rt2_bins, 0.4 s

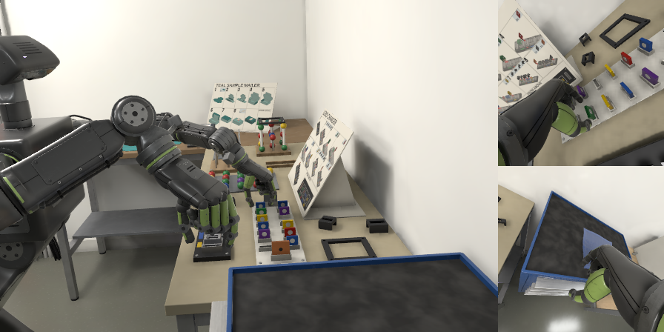R 492 -400 241, 0 1 -100, 93 -36 0, 36, tips 15 12 124, 15 81 125, 7 44 74, -10 40 66, -21 39 60. L 599 190 60, -1 0 -100, -100 1 1, 25, tips 15 -19 124, 16 -75 125, 6 -44 74, -10 -40 66, -22 -39 59. Base. Camera 557 -1056 558, 1 96 -29, 100 -3 -6

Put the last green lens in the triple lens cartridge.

0 128 128 128 128 128 128 160 128 128 128 128 128 128 128 128 128 128 128 128 128 128 128 129 128 111 128 128 128 190 128 128 128 128 128 128 128 128 128 128 128 128 128 128 128 128 128 128
